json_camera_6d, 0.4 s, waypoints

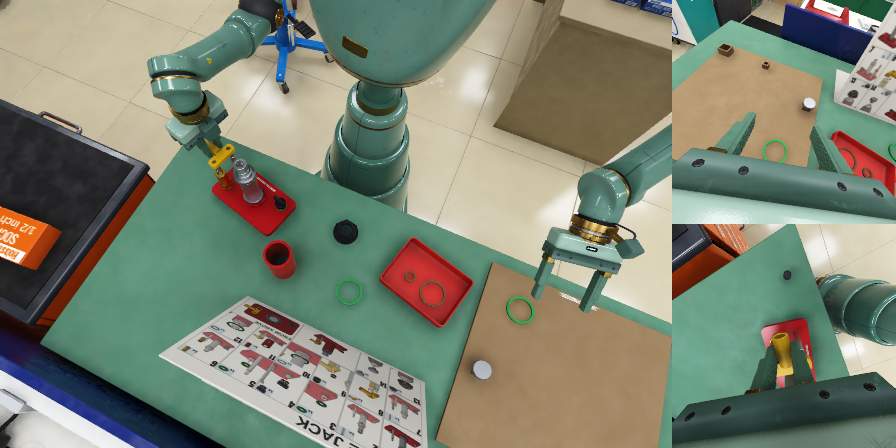R -271 -168 830, 0 37 93, 63 -72 29, 19. L 411 135 691, -21 93 29, -96 -25 9, 76. Base. Camera 853, 1 -37 -93
{"right": {"position": [-0.271, -0.168, 0.830], "rotation": [-0.780, -0.583, 0.227, 0.626, -0.724, 0.290], "gripper": 0.019}, "left": {"position": [0.411, 0.135, 0.691], "rotation": [-0.160, 0.260, -0.952, -0.963, -0.251, 0.094], "gripper": 0.076}, "base": [0.000, 0.000, 0.000]}

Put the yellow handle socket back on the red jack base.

{"right": {"position": [-0.273, -0.169, 0.833], "rotation": [-0.780, -0.583, 0.227, 0.626, -0.723, 0.292], "gripper": 0.013}, "left": {"position": [0.411, 0.135, 0.691], "rotation": [-0.160, 0.260, -0.952, -0.963, -0.251, 0.094], "gripper": 0.076}, "base": [0.000, 0.000, 0.000]}
